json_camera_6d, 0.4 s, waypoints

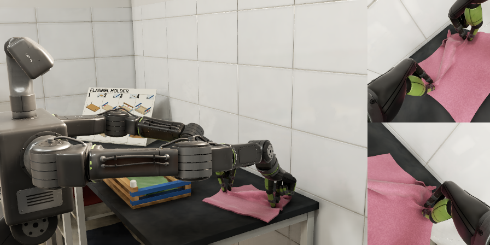R 293 250 1310, 5 97 23, 75 -19 63, 0, tips 15 31 124, 17 48 125, 6 44 67, -10 40 59, -21 39 54. L 149 222 1431, 9 99 12, -93 13 -35, 0, tips 15 -37 126, 16 -54 126, 7 -45 63, -10 -43 56, -22 -42 51. Base. Camera 549, -3 -98 -21
{"right": {"position": [0.293, 0.250, 1.310], "rotation": [-0.658, -0.147, 0.739, 0.752, -0.187, 0.632], "gripper": 0.000, "thumb": [0.015, 0.031, 0.124], "index": [0.017, 0.048, 0.125], "middle": [0.006, 0.044, 0.067], "ring": [-0.010, 0.040, 0.059], "little": [-0.021, 0.039, 0.054]}, "left": {"position": [0.149, 0.222, 1.431], "rotation": [0.357, 0.078, -0.931, -0.929, 0.131, -0.346], "gripper": 0.000, "thumb": [0.015, -0.037, 0.126], "index": [0.016, -0.054, 0.126], "middle": [0.007, -0.045, 0.063], "ring": [-0.010, -0.043, 0.056], "little": [-0.022, -0.042, 0.051]}, "base": [0.000, 0.000, 0.000]}

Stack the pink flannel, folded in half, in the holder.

{"right": {"position": [0.293, 0.241, 1.306], "rotation": [-0.658, -0.147, 0.739, 0.752, -0.188, 0.632], "gripper": 0.000, "thumb": [0.016, 0.042, 0.121], "index": [0.019, 0.036, 0.120], "middle": [0.006, 0.045, 0.063], "ring": [-0.010, 0.041, 0.057], "little": [-0.021, 0.041, 0.052]}, "left": {"position": [0.149, 0.217, 1.431], "rotation": [0.357, 0.078, -0.931, -0.929, 0.131, -0.346], "gripper": 0.000, "thumb": [0.016, -0.054, 0.120], "index": [0.018, -0.039, 0.121], "middle": [0.007, -0.045, 0.063], "ring": [-0.010, -0.044, 0.055], "little": [-0.021, -0.041, 0.051]}, "base": [0.000, 0.000, 0.000]}
